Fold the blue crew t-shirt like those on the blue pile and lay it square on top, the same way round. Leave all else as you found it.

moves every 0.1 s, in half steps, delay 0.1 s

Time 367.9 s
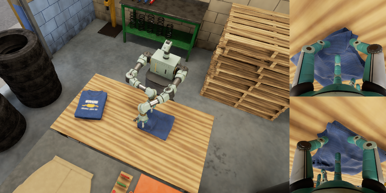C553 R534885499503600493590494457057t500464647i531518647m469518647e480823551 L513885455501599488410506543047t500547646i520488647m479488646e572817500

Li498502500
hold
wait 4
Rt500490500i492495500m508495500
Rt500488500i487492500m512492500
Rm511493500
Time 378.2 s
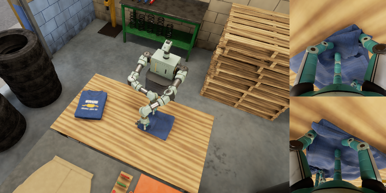C553 R540895496507599491590490457057t500433647i518510646m482510647e485832549 L518896453505599486411511544050t500558646i518490647m482489646e573823499

hold
hold
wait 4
Rt500515500
hold
hold
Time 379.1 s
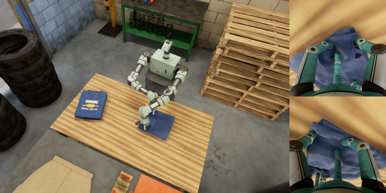C553 R540896496507599491590490457050t500443647i518510646m482510647e484832549 L518896453506599486411511543048t500555646i518490647m482489646e573823499

hold
hold
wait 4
R500502500499500498500
R500504500499500496500 L503504503497500497500
hold
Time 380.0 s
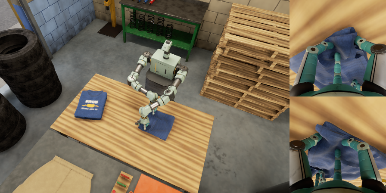C553 R540896496508599490590489457048t500446647i518510646m482510647e484832549 L518896453506599486411512543048t500554646i518490647m482489646e573823499

R501504502499500496500
hold
L504506501
hold
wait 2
Lt500487500
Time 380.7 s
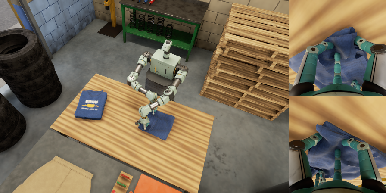C553 R540896496509599490590488457047t500446646i518510646m482510647e483833549 L518896453506599485411512543048t500554646i518489647m482489646e573823499

hold
hold
hold
hold
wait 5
Rt500512500
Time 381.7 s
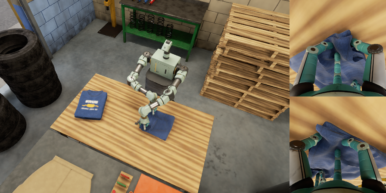C553 R540896496509599490589488457047t500447646i518510646m482510647e483833549 L518896453507599485411513543041t500544646i518489647m482488646e572823499

hold
Rt500510500
hold
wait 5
R501504502499502498500 L505504503499498496500
R500506500499502496500 L505506503498498494500
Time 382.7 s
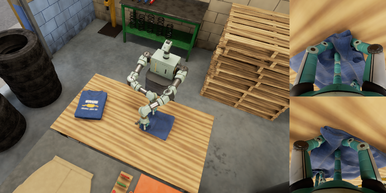C553 R540896496510599490589487457040t500457647i517510646m482510647e483833550 L518896453507599485411513543041t500544646i518489647m482488646e572823499

R501506502498500494500 L503506503498500494500
R501504502
L505506503499500496500
hold
hold
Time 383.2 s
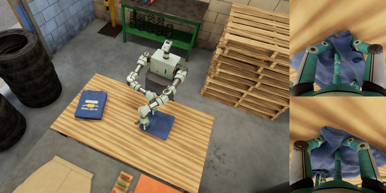C553 R540896496512599489589485457040t500457646i518510646m482511647e482834550 L518896453509598484411515543041t500543646i518489647m482488646e571823500

hold
R501506502 Lt500489500
hold
hold
Lt500495500
L504504501
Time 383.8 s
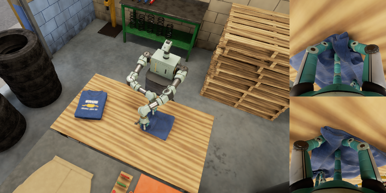C553 R540896496512599489589485457040t500458646i517510646m482511647e482834550 L518896453509598484411515543036t500535647i518489647m482488646e571823500

hold
hold
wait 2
Rt500510500
hold
hold
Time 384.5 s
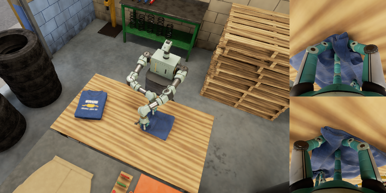C553 R540896496512599489589485457036t500464647i517511646m482511647e482834550 L518896453510598484411516543036t500535647i518489647m482488646e570823500

hold
R503504501
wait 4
R503504501499500498500 L505506503499500498500
R503506501499500496500 L505504503499500496500
R501506502498500494500 L505504503498500494500
hold
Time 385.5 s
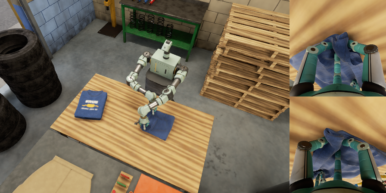C553 R540896496514598488589483457035t500466647i517511646m482511647e481835551 L518896453511598484411517543036t500535647i518489647m482488647e570823501

R501504502 L504506501
hold
hold
hold
L505506503
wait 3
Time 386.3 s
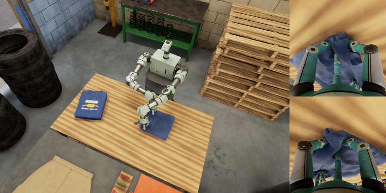C553 R540896496514598488589482457035t500466646i517511646m482511647e481835551 L518896453512598484411518543035t500534647i518489647m482488647e569824501

Lt500494500
Lt500487500
hold
hold
hold
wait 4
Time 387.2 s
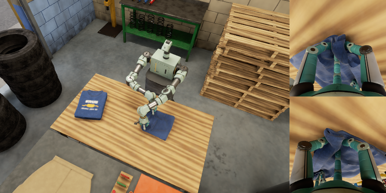C553 R540896496514598488589482457035t500466646i517511646m482511647e481835551 L518896453512598484411518543030t500526648i518488647m482487647e569824501

Rt500513500
hold
hold
hold
R503504501
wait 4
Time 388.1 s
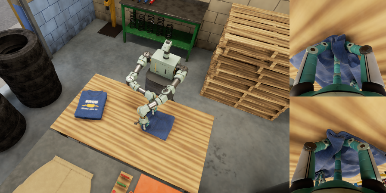C553 R540896496515598488589482457028t500476647i517511646m482511647e481835551 L518896453512598484411518543030t500526648i518488647m482487647e569824501

L507506502499500498500
R501506502499500498500 L507504502499500496500
R501506502499500496500
L504506501
hold
R503504501
L507504502499498498500
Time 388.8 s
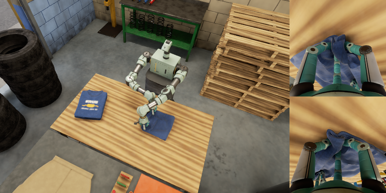C553 R540896496516598487588480457028t500476647i517512646m482512647e480836552 L518896453513598483412519543030t500525648i518488647m482487647e567824502

hold
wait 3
Rt500501499i497497500m504497500 Lt500498499i496504500m504505500
hold
Rm504496500 Li496504500
Rt500501500i497497500m505496499
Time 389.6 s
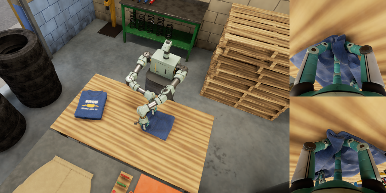C553 R540896496516598487588480457027t500475647i516511647m484510647e480836552 L518896453514598483412520542028t500526647i516489648m483488648e567824502

Rt500501500i496496500 Lt500486495i486510492m514511492
Rt500505498i496496498m506496497 Lt500473487i471518478m529519479
Rt500519492i480487487m522487486 Lt500464478i462523464m538524464
Rt500531484i467480473m534479472 Lt500469480i468520469m532520469
Rt500533480i466479467m535479466 Lt500471482i469519471m531519471
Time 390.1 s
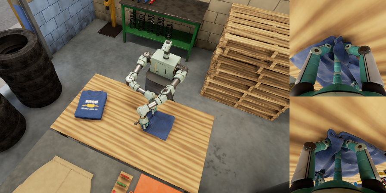C553 R540896496516598487588480457009t500480645i507506643m493505643e480836552 L518896453514598483412520542009t500517644i508494643m492494643e567824502

Ri470481471m530481470 Lt500472482
Rm530481471
Ri471482472
hold
R501504504
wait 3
R501504502
L503504501
hold
R503504503
hold
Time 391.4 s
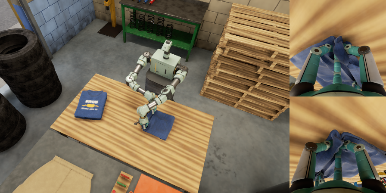C553 R540896496516598487588480457007t500481645i507505642m495505642e480836552 L518896453514598483412520542009t500517644i508494643m492494643e567824502

R503506503
L503502503
hold
R501504504 L503504503
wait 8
R501494504 L503494503
R503484503 L506484505
R504474505 L506476505
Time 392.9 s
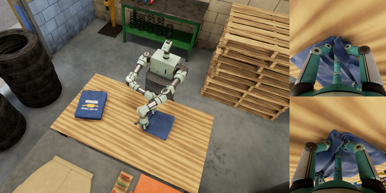C553 R540896496516598487588480457007t500481645i507505642m495505642e480836552 L519895453514598483412520542008t500517644i507494643m492494643e567823502

R504466505501498502500 L508468504
R506456506i470482472m529482472 L508458506501500502500m530519472
R508448506501500504500 L510448505501500504500
R511444507502500506500 L513442507500500506500
R512440505 L513440507502500508500
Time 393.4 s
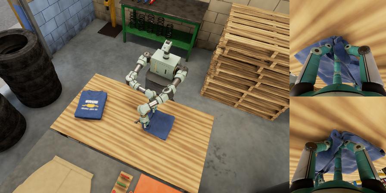C553 R542888497514598488589482457007t500481645i508505643m495505642e481830551 L520888453513598484411519543008t500517644i507495643m493494642e571817500

R512440505502500506500 L513440507
R511440503502500506500 L514440506502500506500
R509440503502500508500 L513440507502500506500
R510440505 L513440507500500506500
R510440505500500508500 L513440507502500506500
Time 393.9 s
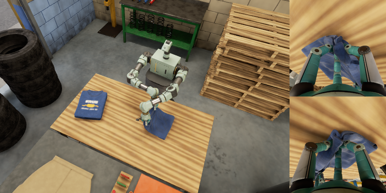C553 R544877497510599489589486457007t500481645i508505643m495505642e484821549 L522877454508598484411514543008t500517644i507495642m493494642e578809498

R510442505 L513442507502500506500
R506456505 L508458506
R503474503
R501490504501500502500 L501490504501500502500
hold
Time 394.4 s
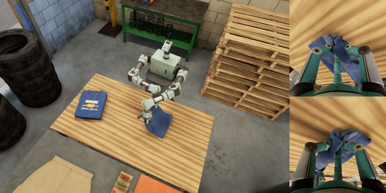C553 R545870497507599490590489457007t500481645i508504643m495505642e486815549 L523870454506599485411511543008t500517644i507495642m493494642e581804498

hold
hold
hold
hold
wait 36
R499476509501500502500 L505476509499500503500
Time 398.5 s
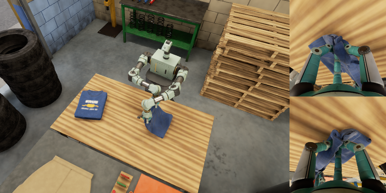C553 R545870497507599490590489457007t500481645i508505643m495505642e487814548 L523870454505599485411511543007t500517644i507495642m493494642e581804497

R498456513501502504500 L507456515500498506500
R497440518502500506500 L508438519
R498438520502498506500 L507434521502498506500
R498438520502496506500 L506436519502496506500
R496438520502496506500 L505438517502494506500
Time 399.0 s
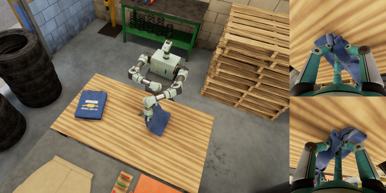C553 R544860500504599491590492458007t500481645i508504643m496505642e487807549 L524860456502599486410508542007t500517644i507495642m493494642e586798498

R496440520502494508500 L505440515502494508500
R496440520502494508500 L505440517502494508500
R496440522502494508500 L508440519502494508500
R494442523502492508500 L508442519504492507500
R492442521502492508500 L507442517504490507500
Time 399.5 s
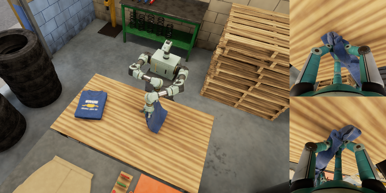C553 R543849503500600492592497461007t500481645i508504643m496505642e489797552 L525849459497599487408503538007t500517644i507495642m493495642e590791499

R490442522504490507500 L507444517504490507500
R488442523505488509500 L507442517502488508500
R486440523503486510500 L509442516502486508500
R484440524503482510500 L511440515503482510500
R481440525503480510500 L513440515503480510500
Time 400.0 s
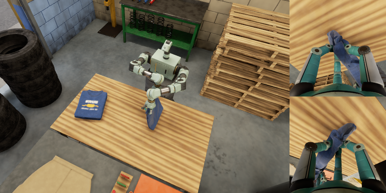C553 R541838507495600494595503469007t500481645i508504643m496504642e490787555 L527838462493599489405497530007t500517644i507495642m493495642e593786500

R478444524503478510500 L513444515503478510500
R476448524504478511500 L513448515503478510500
R476452522502478512500 L513452515504478511500
R475454520502478512500 L514456512502476512500
R474460518502476512500 L514460512502476512500
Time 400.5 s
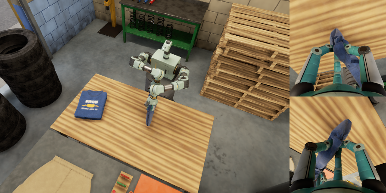C553 R536828511488599495598511484007t500481645i508505643m496504641e491778560 L529828464488599490402489516007t500517644i507495642m493495642e599781501

R474462517502474512500 L516462512502474512500
R474466517502472512500 L517464514502472512500
R471468515502472512500 L519466513502470512500
R469470514502470512500 L521470514502470512500
R466470513500468513500 L521470514502468512500
